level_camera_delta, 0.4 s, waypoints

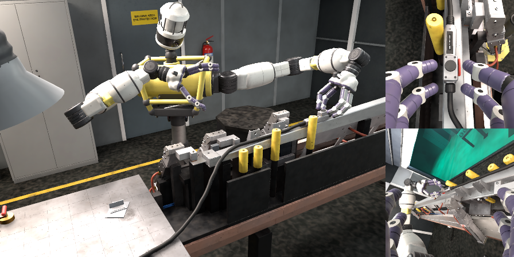R 65 460 1627, 93 28 -24, -36 83 -43, 202, tips 30 -117 235, 29 117 235, -29 117 234, -29 -116 235. L 747 642 1664, -51 83 -22, -43 -3 90, 53, tips 29 39 234, 29 -39 234, -29 -39 234, -29 39 234. Camera 938, -2 40 92, 100 5 0

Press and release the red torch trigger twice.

R500500500t500500500m500500500 L481425509500500500501t500500500i500500500m500499500r500500500
